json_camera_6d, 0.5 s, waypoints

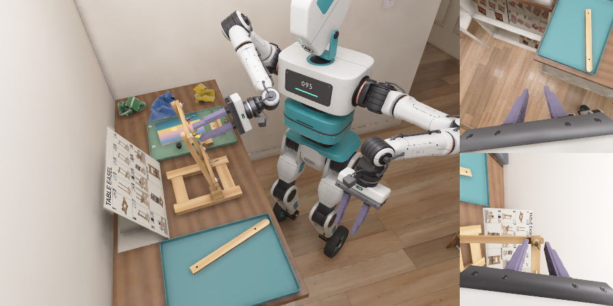R -100 -69 1063, -91 42 0, -33 -72 -60, 43. L 344 211 948, -10 83 54, -69 -45 56, 42. Base. Camera 1042, -9 -72 -69
{"right": {"position": [-0.100, -0.069, 1.063], "rotation": [0.254, 0.549, -0.796, -0.334, -0.723, -0.605], "gripper": 0.043}, "left": {"position": [0.344, 0.211, 0.948], "rotation": [-0.714, 0.320, -0.623, -0.693, -0.451, 0.563], "gripper": 0.042}, "base": [0.000, 0.000, 0.000]}

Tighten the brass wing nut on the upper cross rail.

{"right": {"position": [-0.101, -0.069, 1.062], "rotation": [0.420, 0.896, 0.145, 0.051, 0.136, -0.989], "gripper": 0.043}, "left": {"position": [0.344, 0.211, 0.948], "rotation": [-0.714, 0.319, -0.623, -0.693, -0.451, 0.563], "gripper": 0.042}, "base": [0.000, 0.000, 0.000]}
